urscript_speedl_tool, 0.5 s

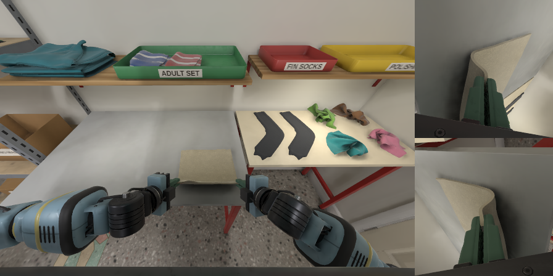R 118 478 235, -31 66 68, 0 72 -70, 3. L -115 478 238, 31 66 68, 0 -72 70, 3. Base. Head 0 46. Camera 1300, 0 72 70, 100 0 0

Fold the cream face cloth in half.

speedl(in_tool([0.006, 0.053, 0.019, -0.03, 0.00, 0.01]), a=5) # right
rq_move(255) # right
speedl(in_tool([0.007, -0.051, 0.019, 0.02, 0.00, -0.01]), a=5) # left
rq_move(251) # left
set_base([0.000, 0.000, 0.000])
set_head([0.00, 0.00])
